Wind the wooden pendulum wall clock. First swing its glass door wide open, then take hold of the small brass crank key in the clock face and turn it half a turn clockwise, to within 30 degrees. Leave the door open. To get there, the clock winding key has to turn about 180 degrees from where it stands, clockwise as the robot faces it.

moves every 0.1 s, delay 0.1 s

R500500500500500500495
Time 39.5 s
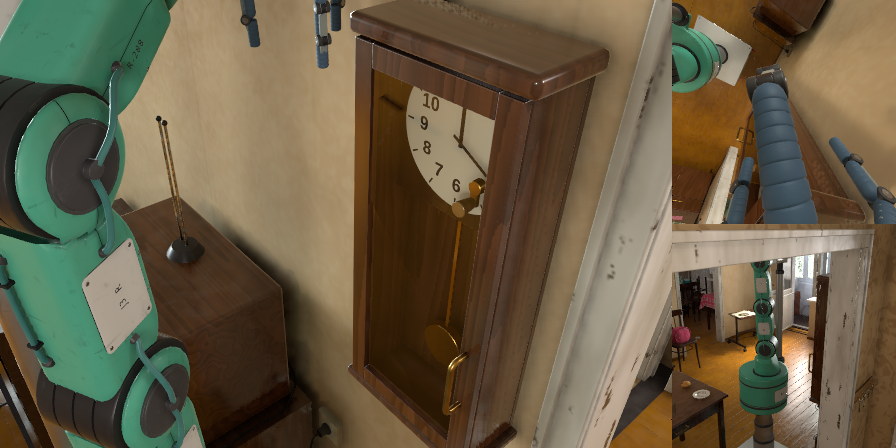C537 R483580465503600507461495592128e437561354

R491497499503501500500
R478493496507503499485
R467493492511505500500
R462499491514507503477
R466509492516509506500
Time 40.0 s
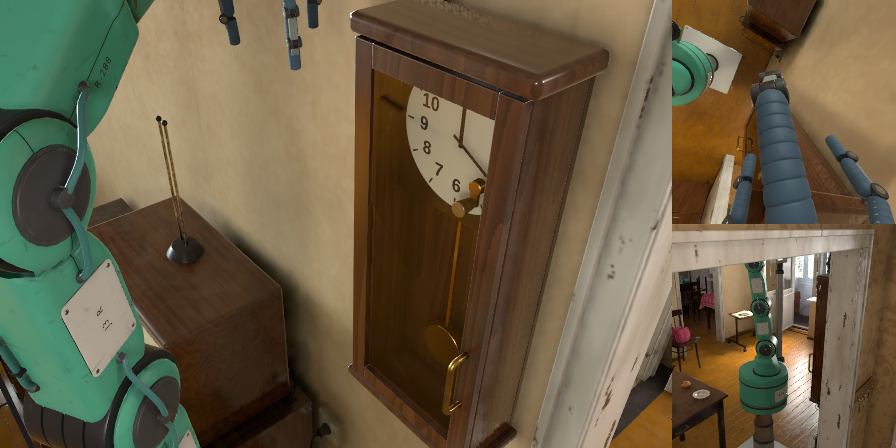C537 R471578462503598520468482593105e432563339

R471518490516509509492
R479526487514509512500
R487532487512509514493
R494537486510509515500
R498539484509509515493
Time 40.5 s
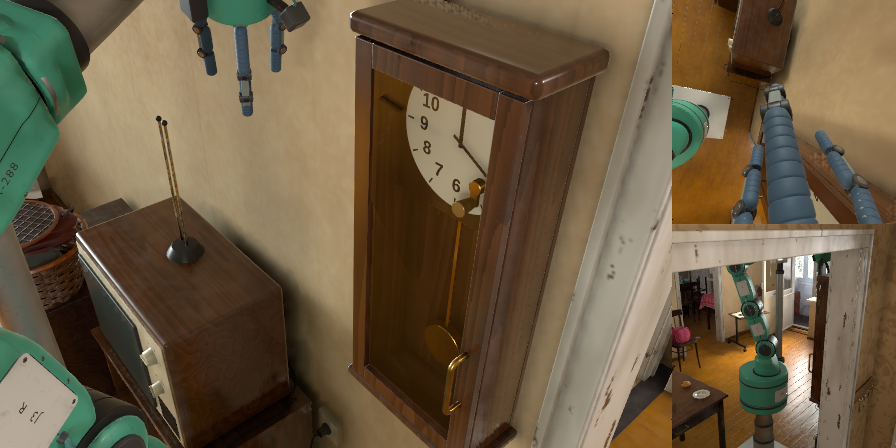C537 R461593456488589543491456589090e418571316

R503540484507509515500
R507541483505509515500
R509541482504509514493
R512539481503509514500
R513538480502508513493
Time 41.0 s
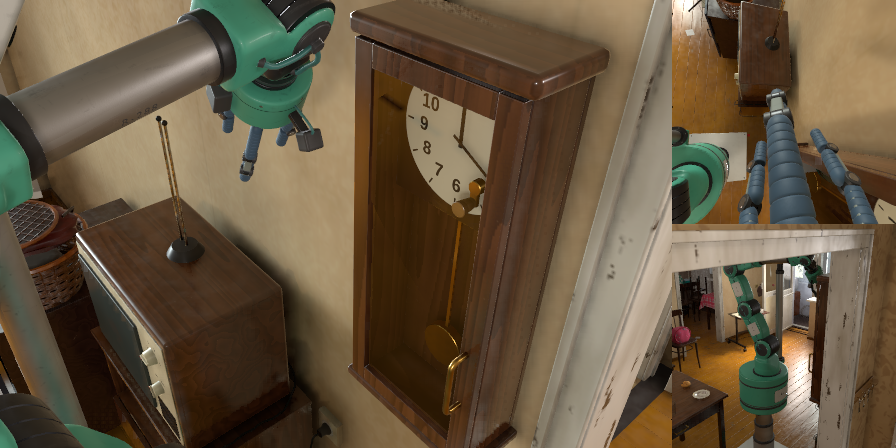C537 R465615446473578556519448583077e395577318

R516538481501508513500
R517538480500508513494
R518537478500508513500
R520537477500508513500
R522537476499508513494
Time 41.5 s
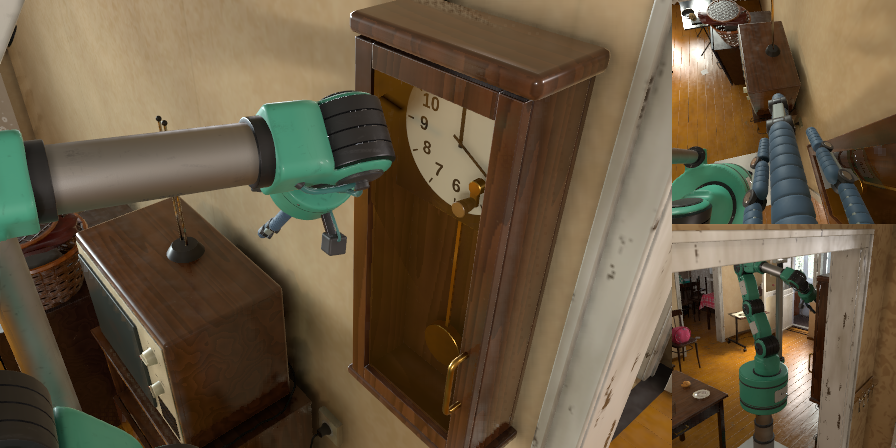C537 R474634435463568563544453576064e385576338

R524537475499509514500
R526538474499509514494
R527537472499510514500
R530537471499511514493
R531536470500511514500
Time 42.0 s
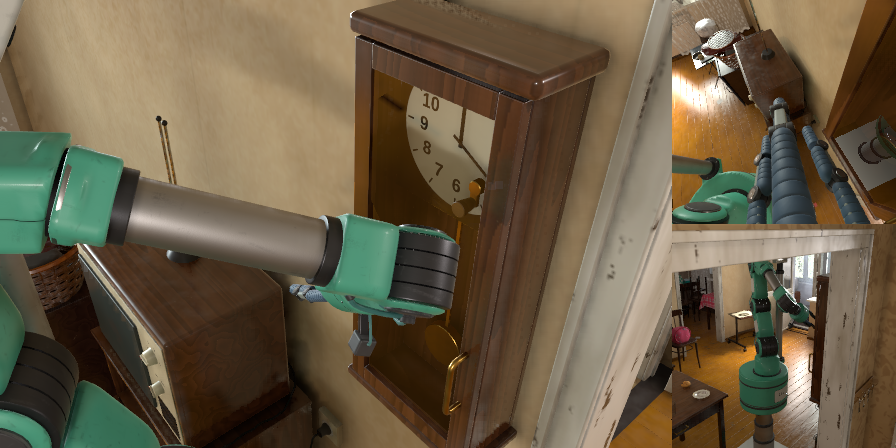C537 R489654421459556572568467565045e399569358

R531535469500512514495
R533533469501513514500
R533531470501513513500
R532529471502514512500
R531526472502515511500
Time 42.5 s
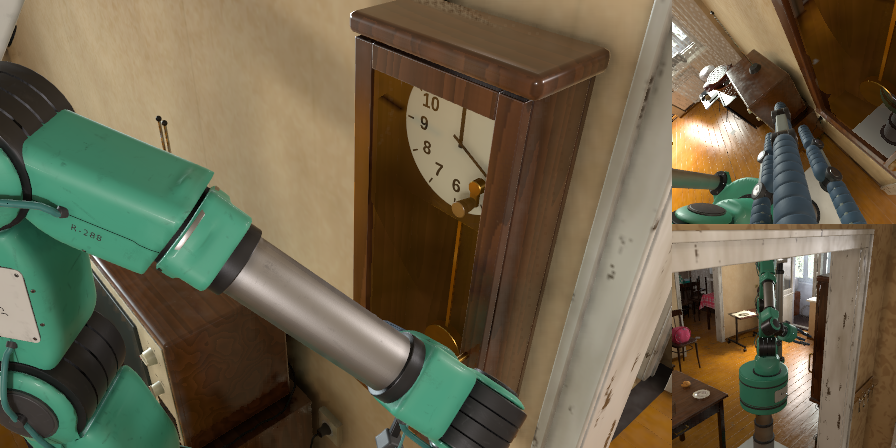C537 R506670405466543584588484544040e429565363

R530523473503515510500
R529520476504516509500e539500487
R527517479504517507500e531501487
R523514482504517506500e522502488
R521512484505517505500e515503490
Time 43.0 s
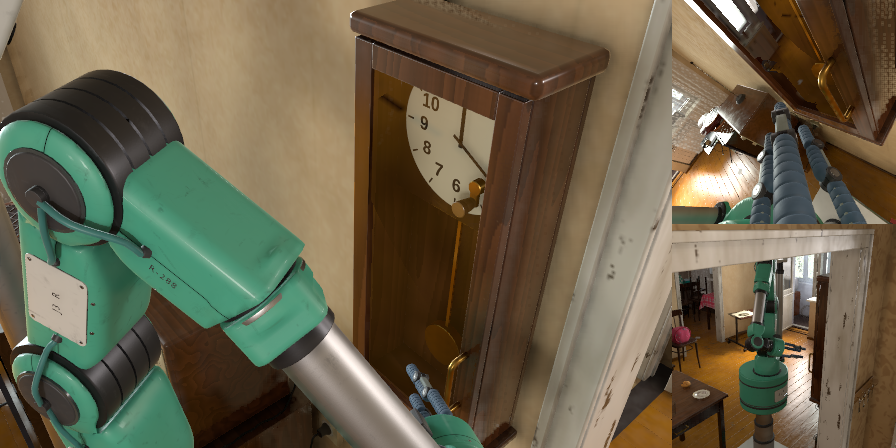C537 R521680393488531594599496514040e449565357

R520510487505518504500e508503492
R517508490505518502500e500503496
R514506493505519501500e492504502
R511504496505518501500
R508502498504517500500
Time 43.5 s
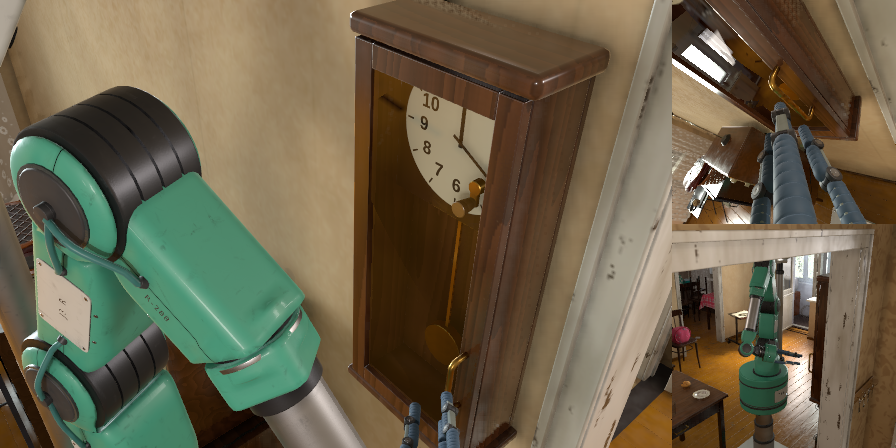C537 R530684388519520596598501481040e449568356

R506501500503514499500
R503501501502511499500
R502500501
hold
hold
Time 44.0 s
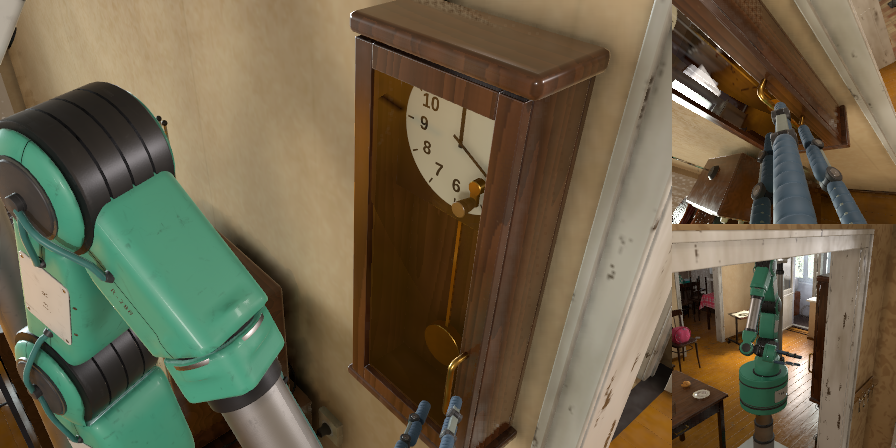C537 R532685388534517592594500465040e445567358

hold
R499500500
hold
R503502508
R507505518
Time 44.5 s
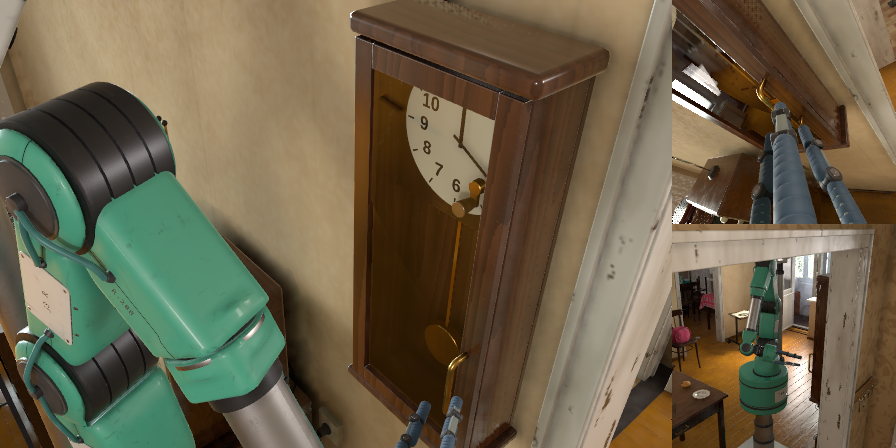C537 R532685389534517593594500466040e445568358

R510507526
R510506528
R508505523
R506503516
R504501507
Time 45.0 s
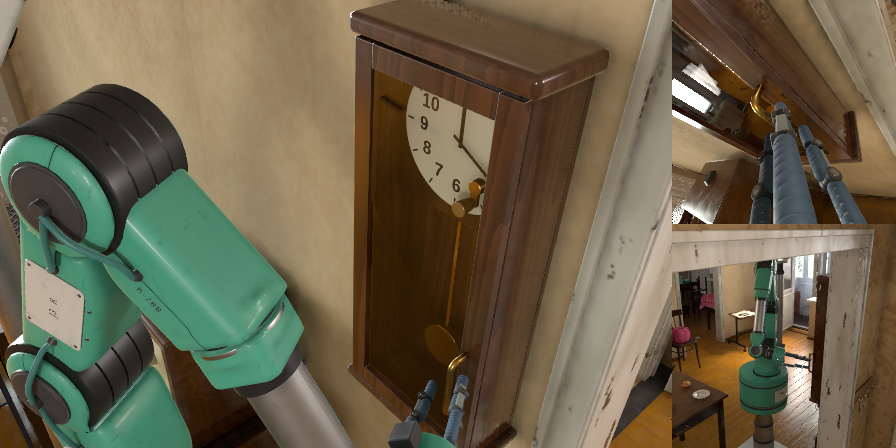C537 R537688402534517593594500466040e447568358

R501500503
hold
R500500500500500500460
Re474518511
hold
Re473518511
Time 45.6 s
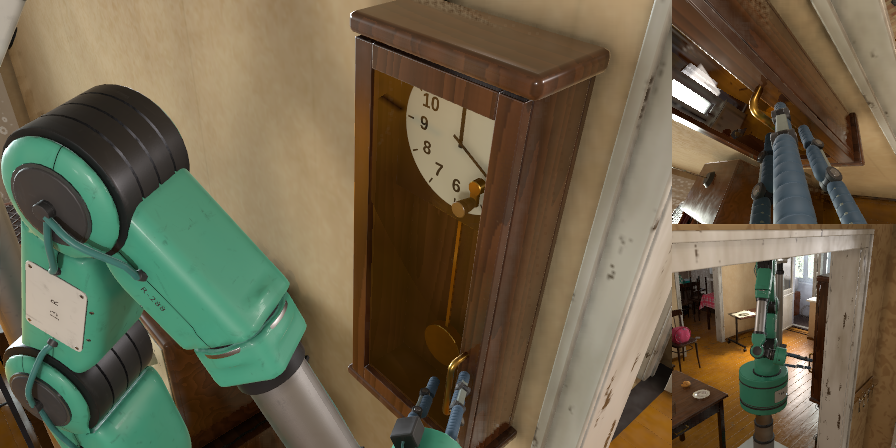C537 R537688402534517593594500466039e447568358

Re473518511
Re473518511
Re473518511
Re473518510
Re473518510
Re473518510
Re473518510
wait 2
R491499494500499500500e494502502
R480499489500497500500
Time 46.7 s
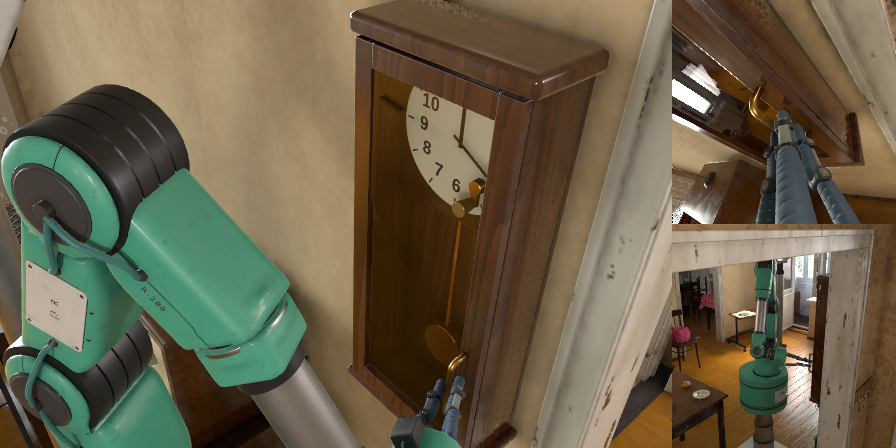C537 R537688402534517593594500466017e446568359

R469499485500495500500
R463499484500495500500
R462499487
R462499489500498500500
R470499493
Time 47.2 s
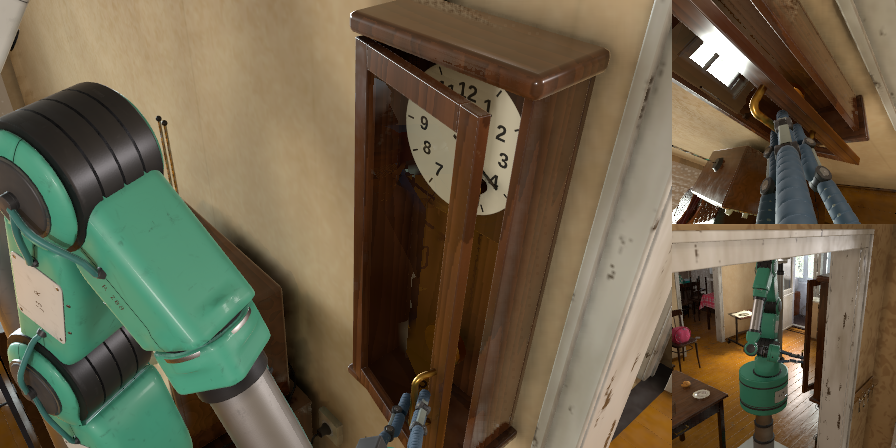C537 R519688394530517594595500470018e438569363

R479499496
R488499498500499500500
hold
hold
hold
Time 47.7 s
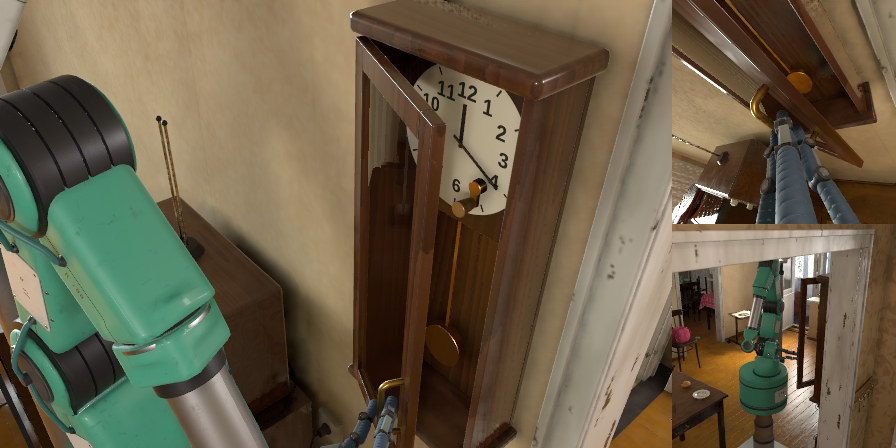C537 R512688393529517594595501470017e434569365

R499499500500499499522
hold
R500499500500500500500
hold
hold
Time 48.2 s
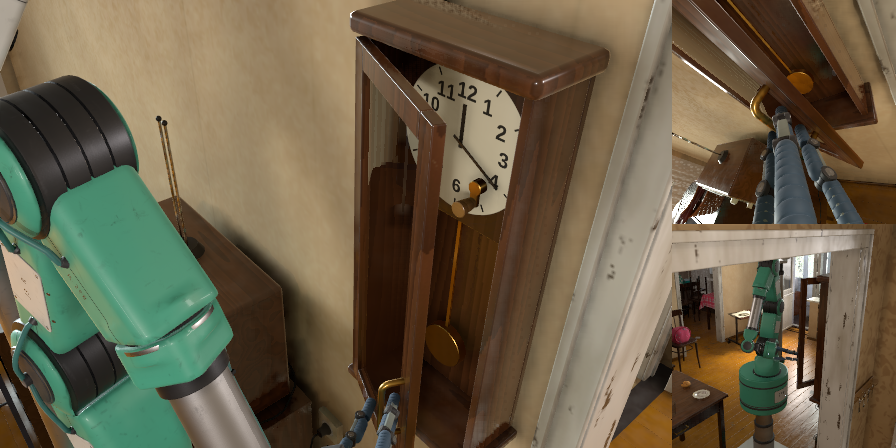C537 R512688393529517594596500471040e434569365

hold
R500500498
R500497488499497501500e504501499
R502494477498494501481
R512491472497489502500
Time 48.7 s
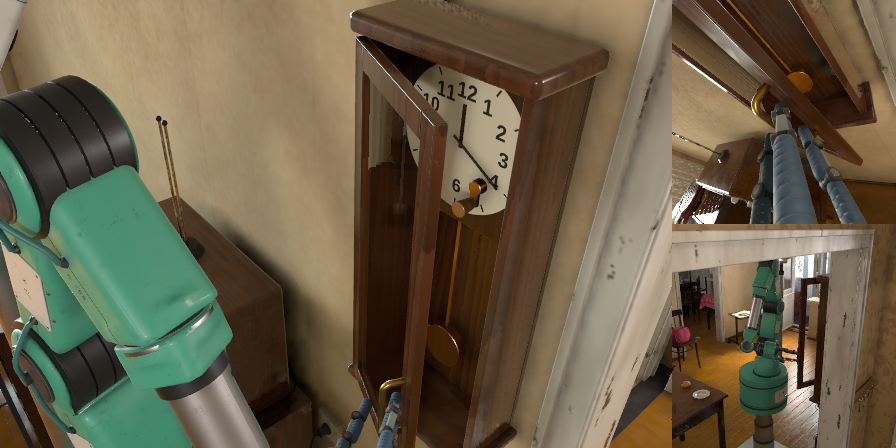C537 R512687389526518595596501473040e436569364

R524491473496485503469
R533492481495483503500
R535495491495483502500
R533497504494483501500
R531500513494484501500
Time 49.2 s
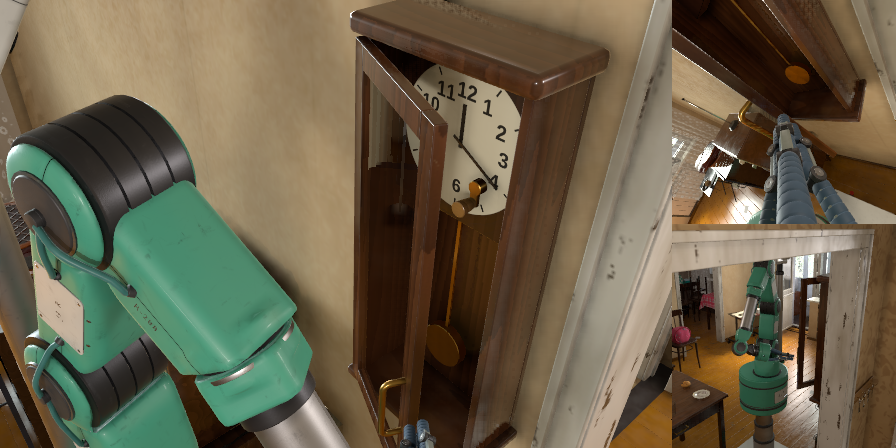C537 R526684380498527596600504501007e456569352

R521500524494485502500
R511500531494485502500
R500499530494486502500
R490499525493486503500
R485499515494489503500
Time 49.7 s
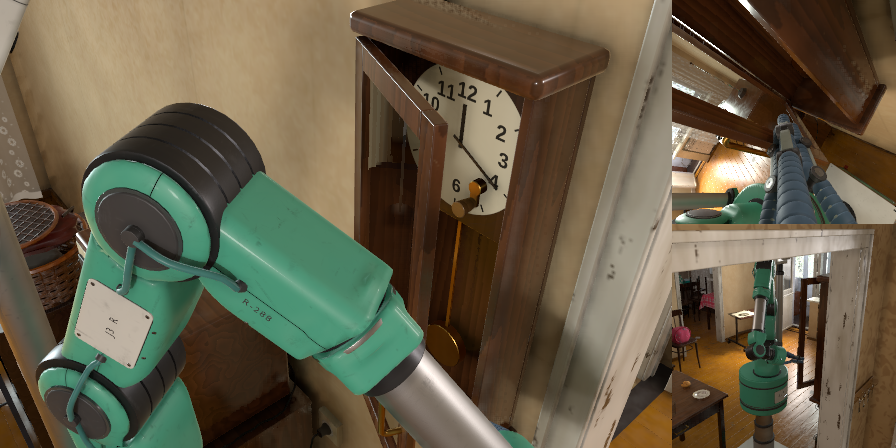C537 R533684394469538587595510530007e465570355

R482499505495491503500
R476498495494491503500
R468498491492491502500
R459498490491490502500
R453497491490490502500
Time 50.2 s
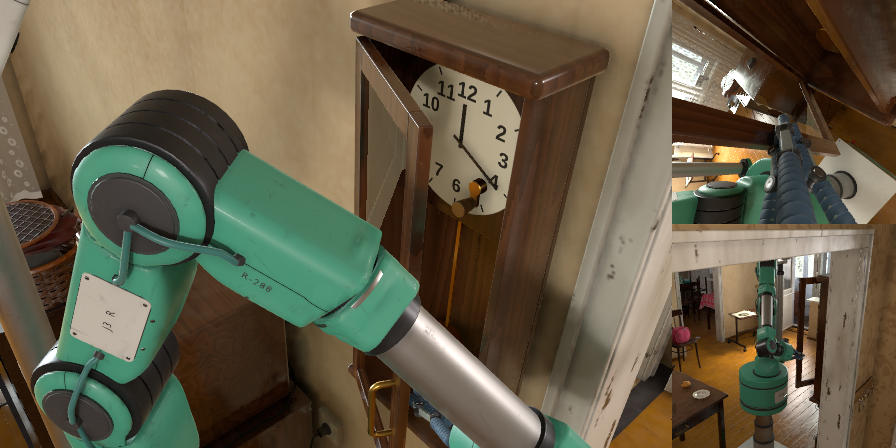C537 R520683394452547575588519544007e456568358

R452497495490490501500
R451497499491491500500
R451497502492492500500
R453497505493493500500
R454497509494494499500
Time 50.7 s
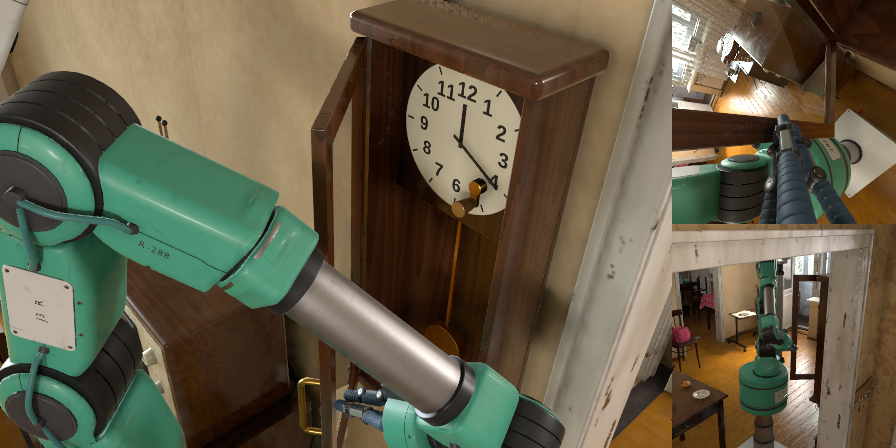C537 R494682392442557558580527553007e430567362

R455497513495495499500
R457497515496496499500
R462497517497497499500
R467497518498498499500
R471498517499499499500
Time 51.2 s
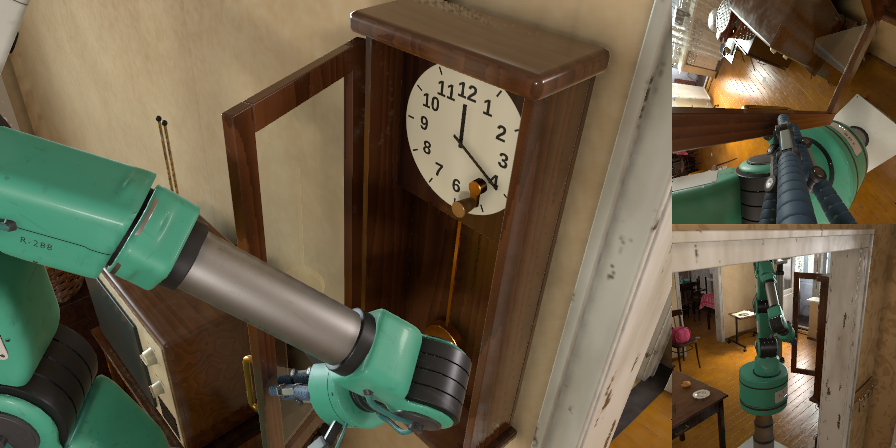C537 R472681399440564548577530556007e403571360

R475498516500500499500
R478498516500500499500
R481498516500501499500
R485498514
R487498512
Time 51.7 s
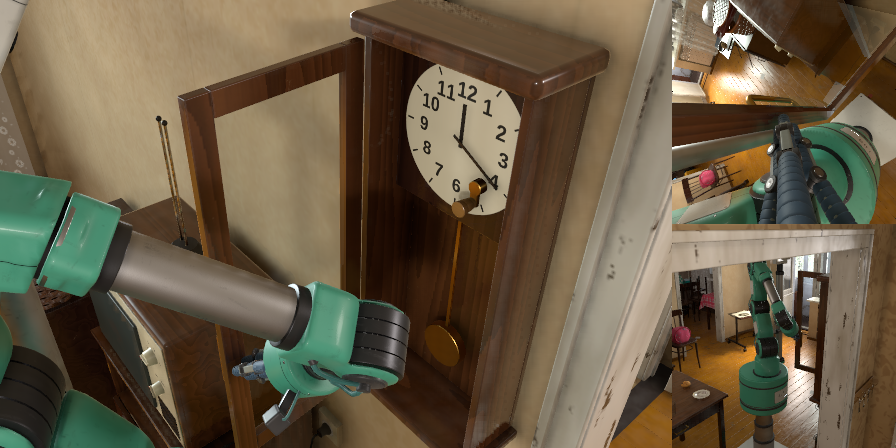C537 R459680407442567547578529556007e389576352

R491498510
Re487517494
R499499502
Re491515499
Re491515499
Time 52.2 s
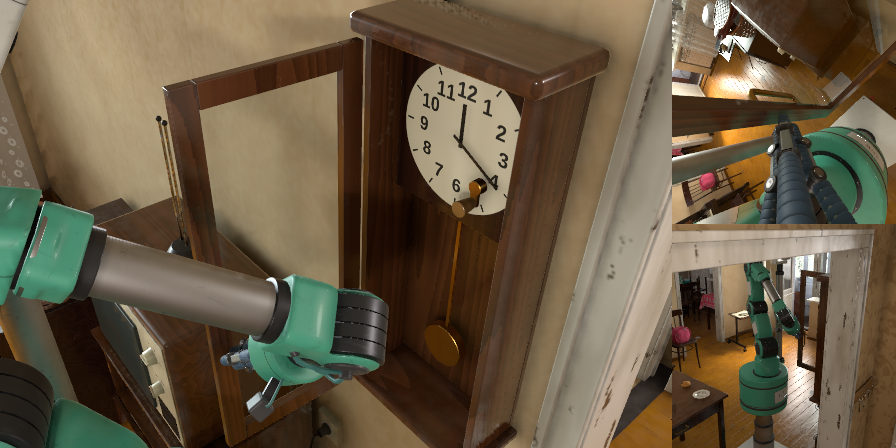C537 R456680410442566547578529556007e387577349

R500500500500500499500
R500500500
R501499500500501499500e501494501
R511495501500503497500e497496503
R523490504501506494500
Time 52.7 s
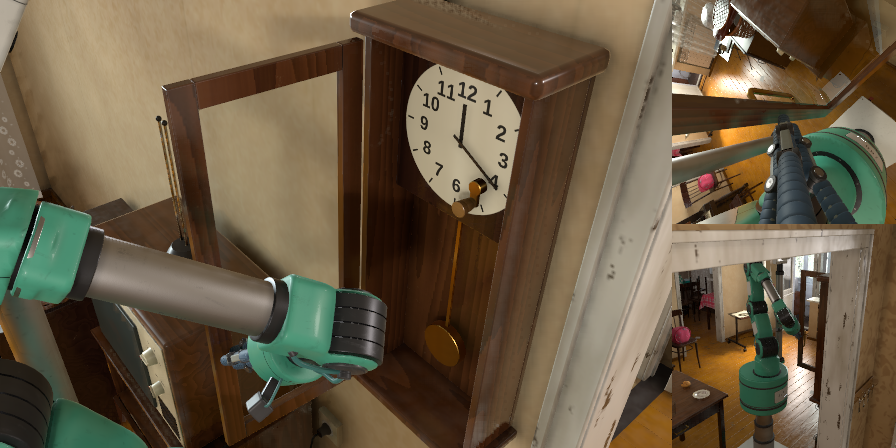C537 R457679410443567548579527555007e386576349

R533486510502510491500
R541481516503513489505
R545479519504515489500
R544479520505515489512
R542478520506515489500
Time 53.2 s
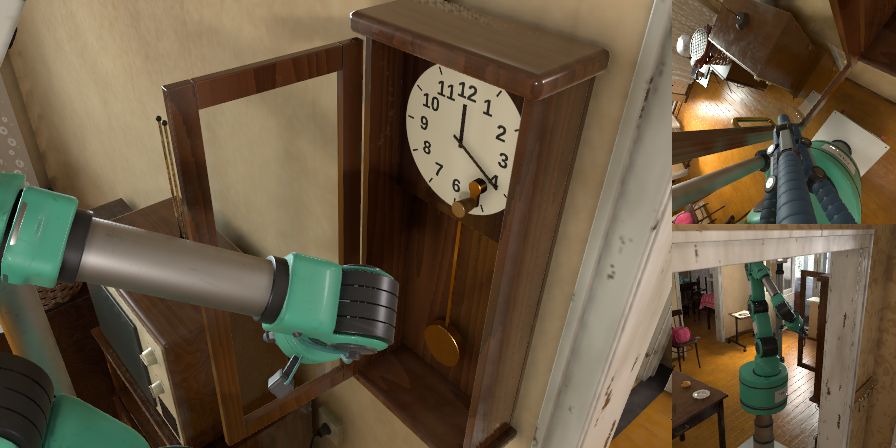C537 R477671418466572561592511538007e382577351

R539477518507515489518
R537477515507515489500
R535476513507515488506
R533476509507515488500
R530476507507515488509
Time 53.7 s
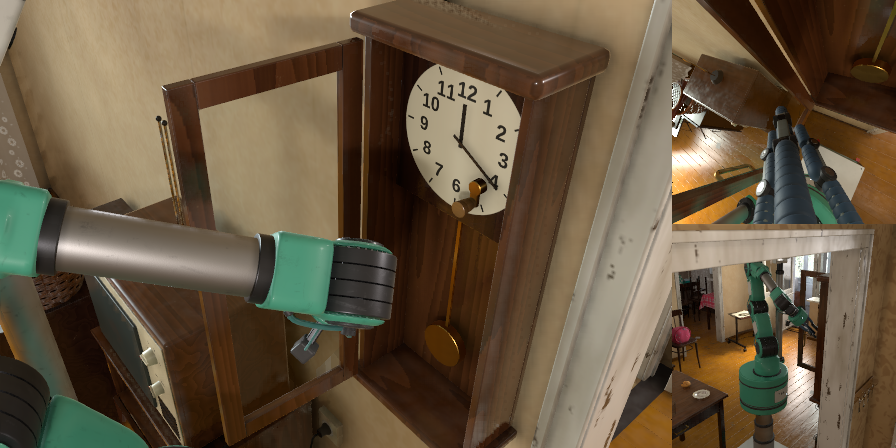C537 R497659426497568574598489514032e375581350

R528476504506515488500
R526475501506515488500
R524475499506515487500
R522476497506514487500
R521476495505514487500
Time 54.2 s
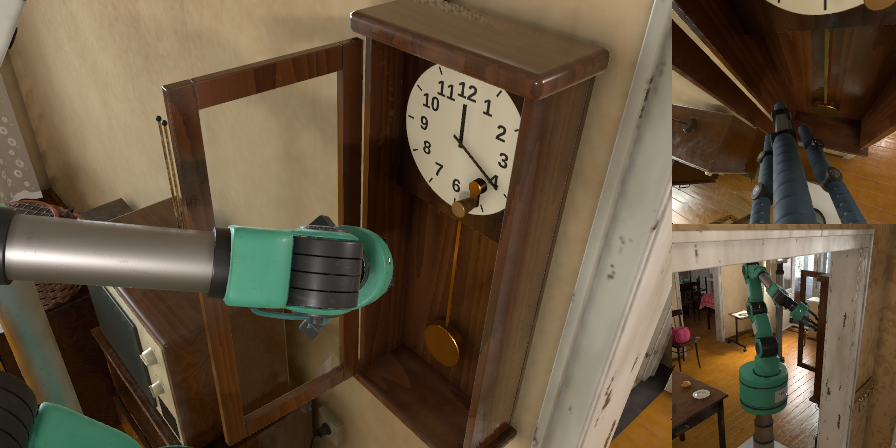C537 R511646428530556577594469486041e364588347

R519476493505514487500
R517476491506514487500
R516477490507514487500
R515478490507513487500
R513478489508513487500
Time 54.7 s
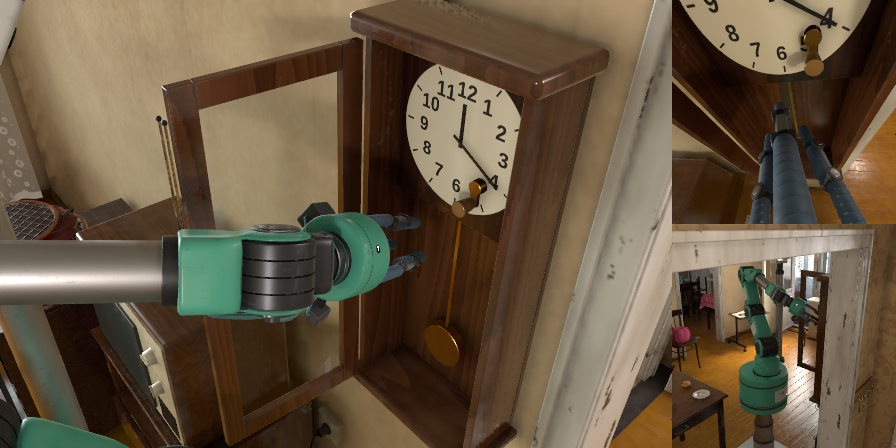C537 R521634424558538572579452461041e353597339

R511480490510512487500
R511483491511510488500
R509487493511508489500
R507491496512505491500
R505496498511503493500
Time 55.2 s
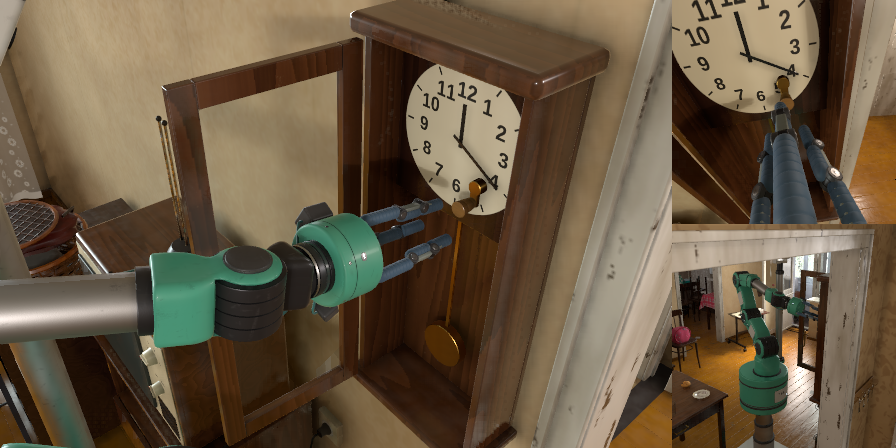C537 R527625420575512565560448440041e350608332

R504497500509502494500
hold
Re498522499
Re498518500
hold
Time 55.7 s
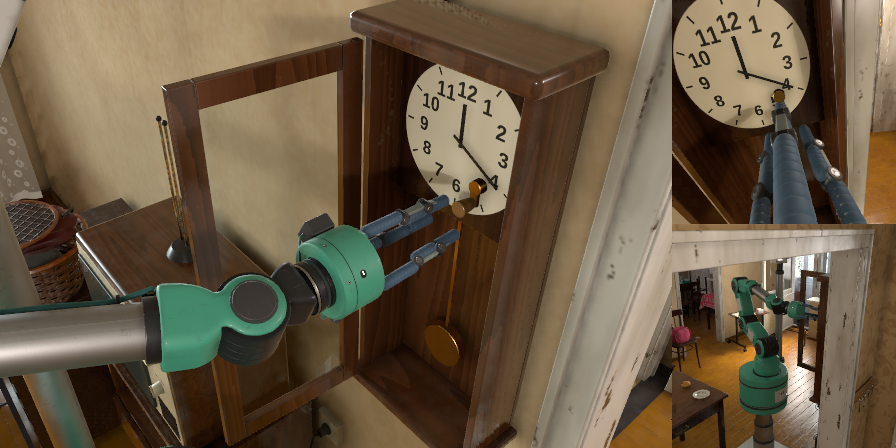C537 R528624420577500564556450434041e351615330

R502499500
R509500507
R516501512
R520502515
R517501514
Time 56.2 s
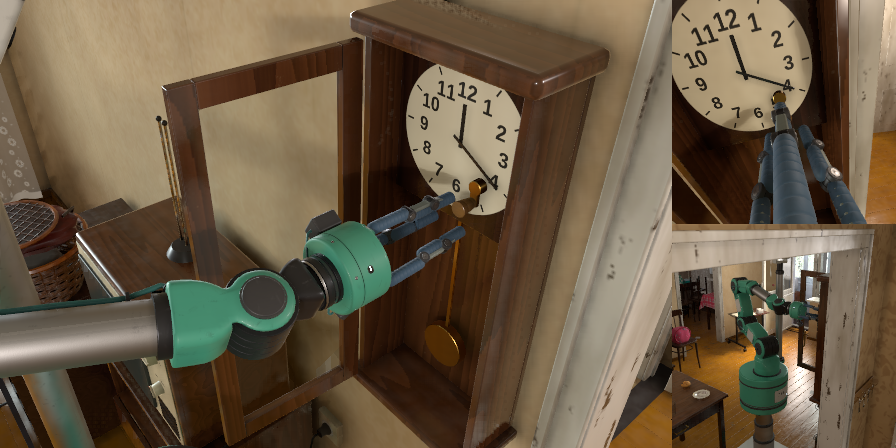C537 R533624423577501564556451433041e359613328

R513500511
R510500507
R505500504
Re501516497
Re499516497
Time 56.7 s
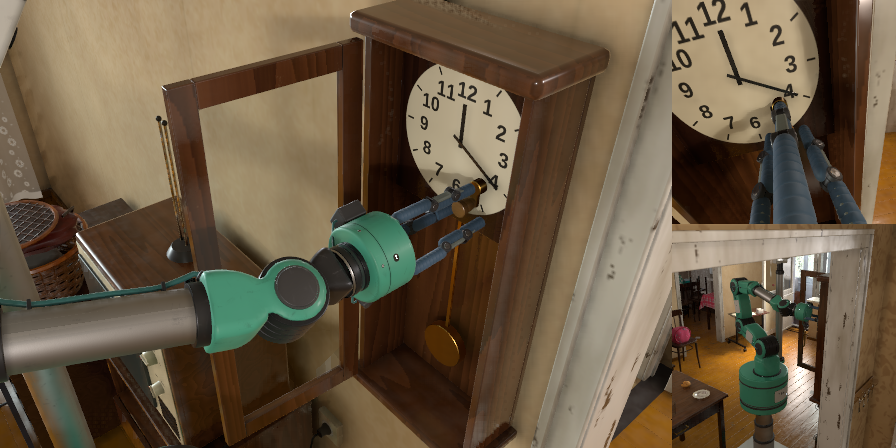C537 R538624428577501564556451433041e366614327

R499499500501500500460
R500500500e500507498
Re500506498
Re499505498
Re499505498
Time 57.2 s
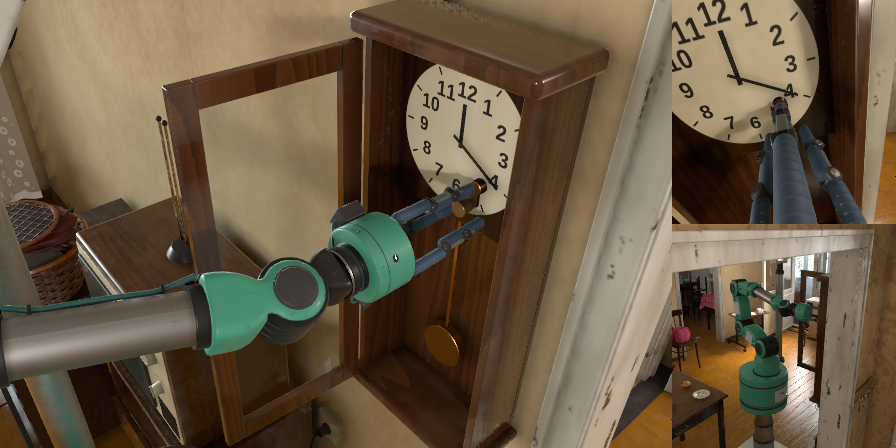C537 R538624428577500564556451433039e365615327

Re499505498
Re499505498
Re499505498
Re499505498
Re499505498
Re499505498
Re499505498
Re499505498
Re499505498
Re499505498
R500502500501500501500
R499501501508500507500
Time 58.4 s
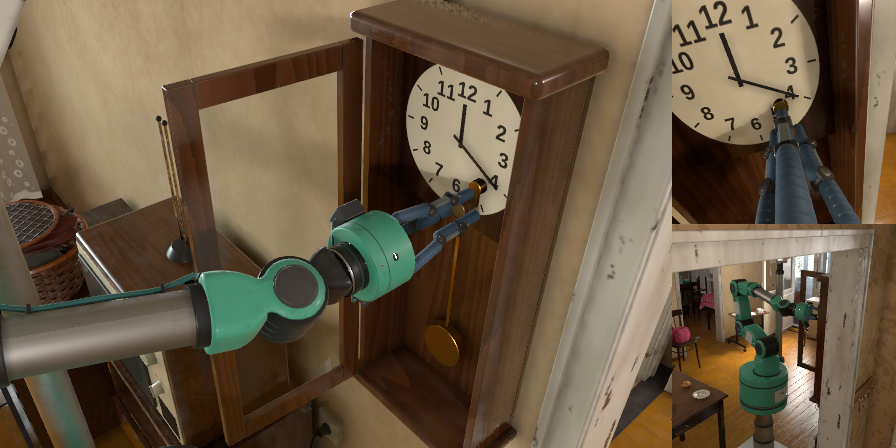C537 R538623428577500564556451433021e365615327

R498501503516500514500
R496500504524500520500
R496499505530500524500
R496498505533500526500
R496496505533500527500
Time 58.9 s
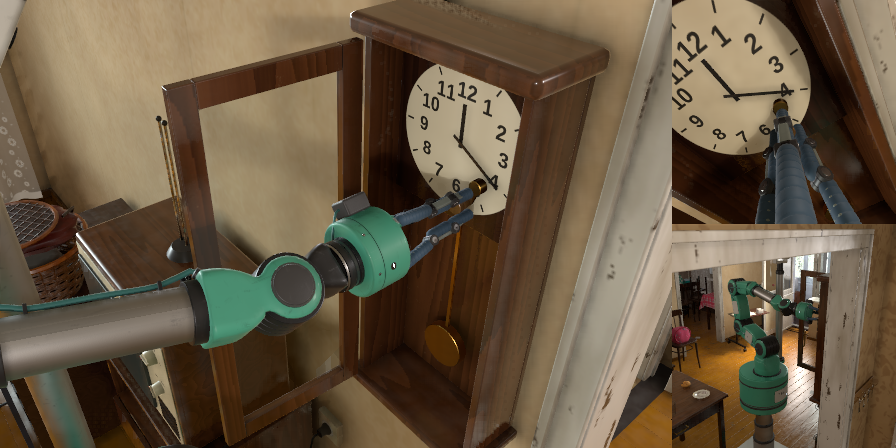C537 R536623430577500563563500423021e368613321

R496495505533499527500
R497494504534499527500
R497493503534500526500
R498493502533500526500
R499492501533500526500
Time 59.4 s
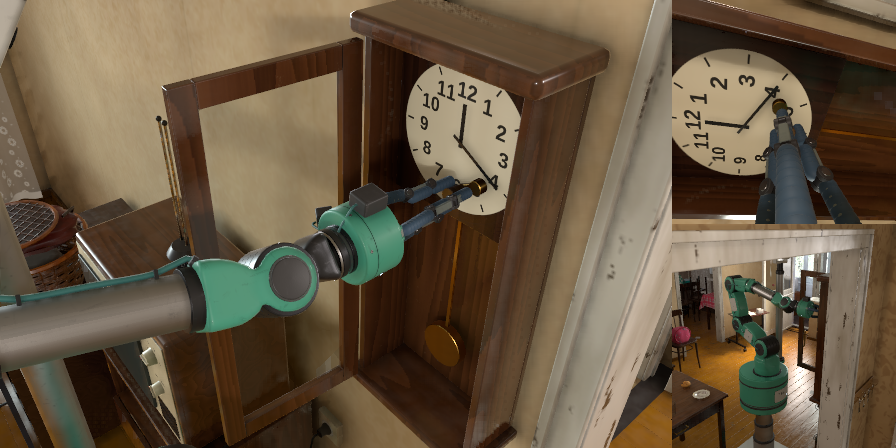C537 R534620432577501563544571445021e370606317

R500492500533500526500
R501491499534500526500
R502492498534500525500
R503492497533500525500
R504492496533501526500
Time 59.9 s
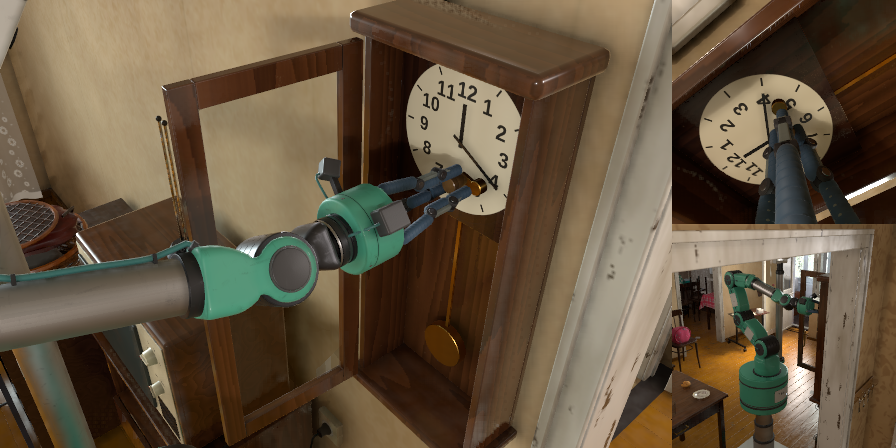C537 R534616432577501564499600500021e369597319

R505493494533501526500
R506494494533501525500
R506496493532501524500
R506497493530501523500
R506498493524501519500e497498511
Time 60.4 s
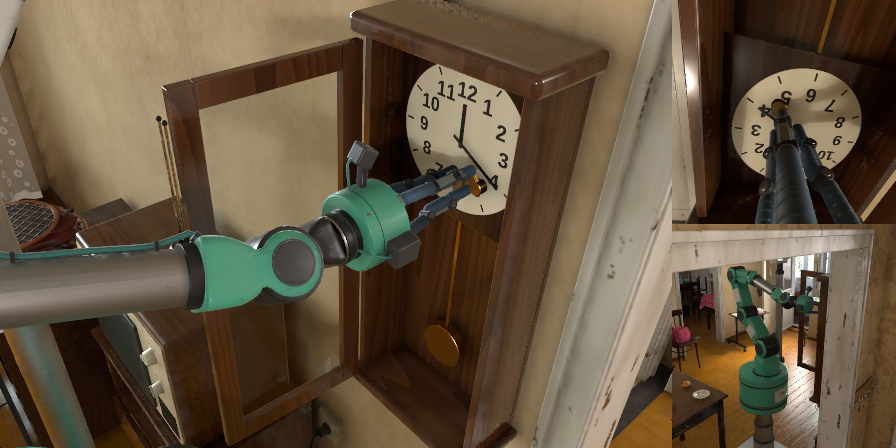C537 R536613429577500564455572553021e367591325

R505499494518501515500
R504500496510501508500
Re499505502
R502501498500501500500
hold
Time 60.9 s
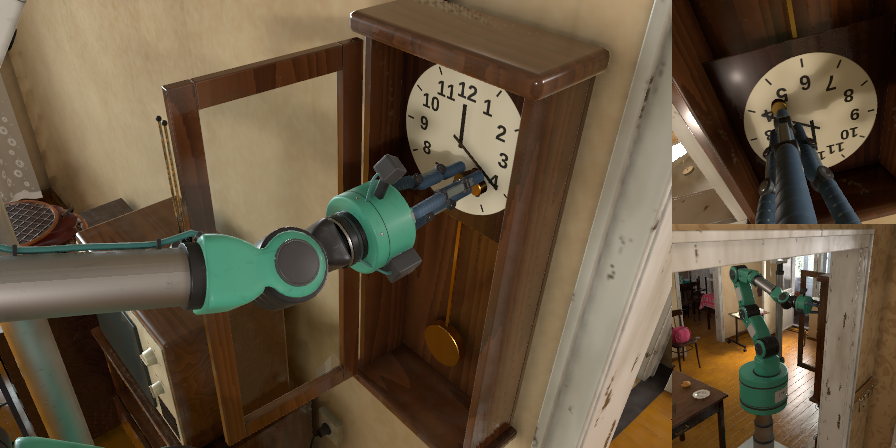C537 R537613428577500564444549567021e367592326

R502501498
R502501498499500500519
hold
hold
hold
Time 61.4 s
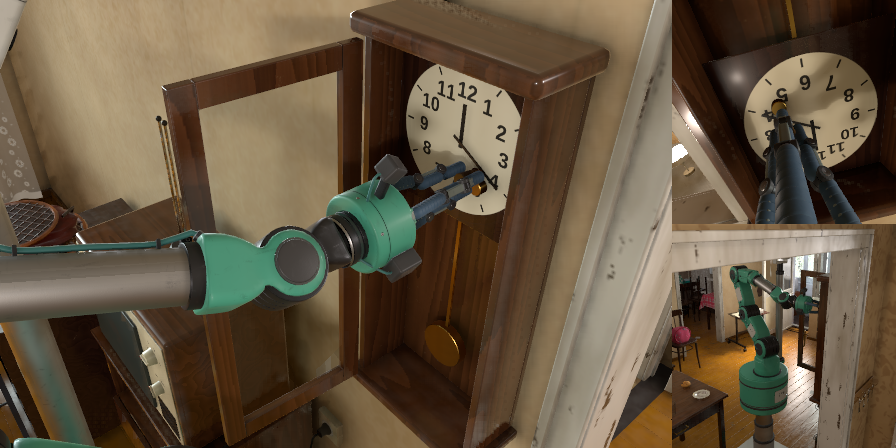C537 R537613428577500564444548567021e367592327

hold
hold
R499499499
R493499494
R485499488
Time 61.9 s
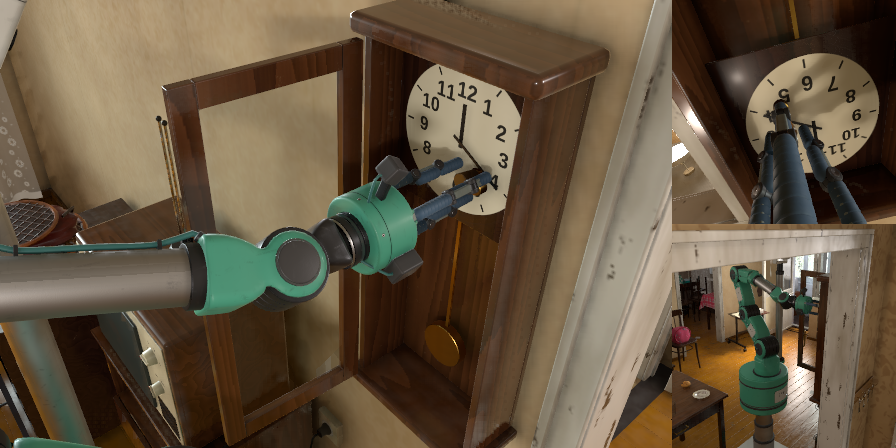C537 R538613427577501564444549567040e365592327

R476499481
R472499478
R472500478
R473499478
R478500483500500500500
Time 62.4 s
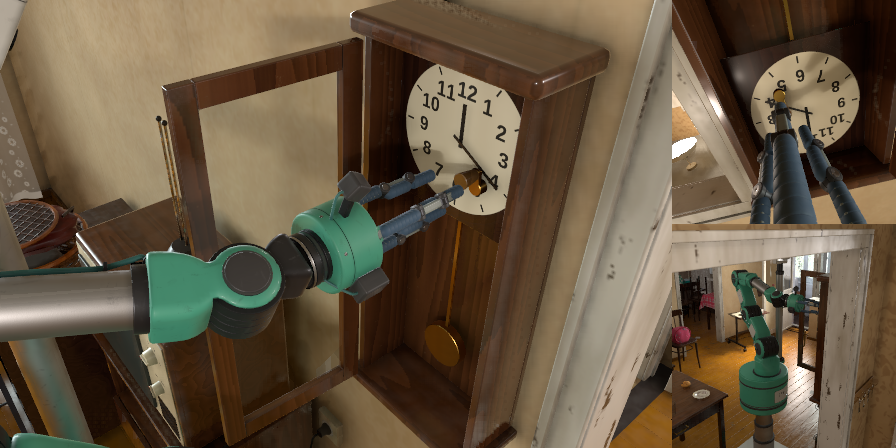C537 R524613416577500564444549567040e343606336

R484501487
R491501492
Re496520508
hold
hold
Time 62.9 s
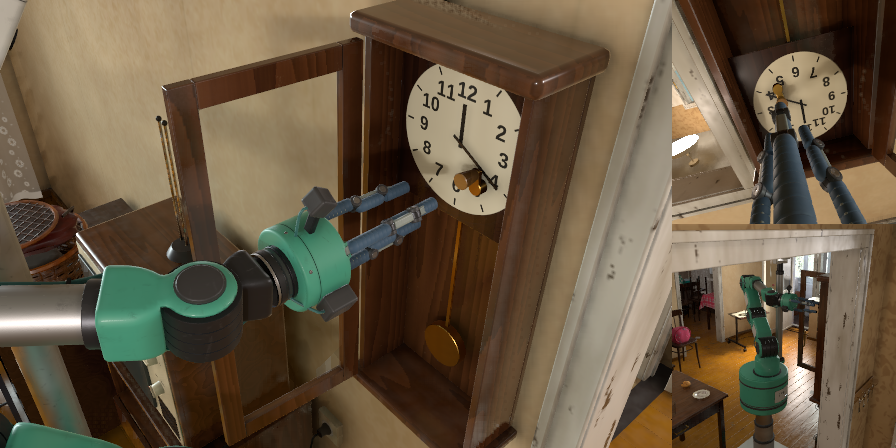C537 R519613412577500564445549567040e335613346

hold
hold
hold
hold
hold
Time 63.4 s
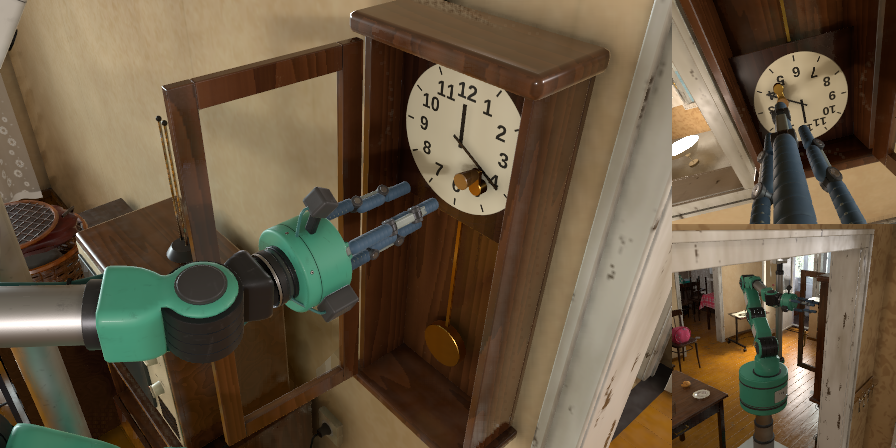C537 R519613412577500564444549567040e335613346

hold
hold
hold
hold
hold
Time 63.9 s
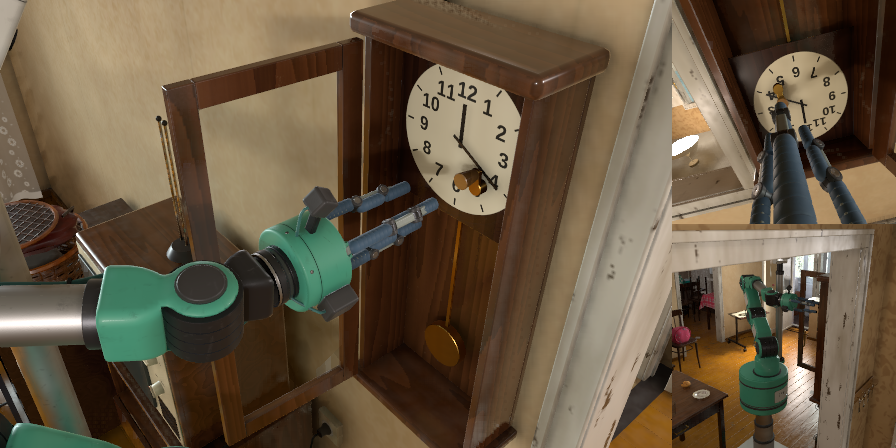C537 R519613412577500564444549567040e335613346

hold
hold
hold
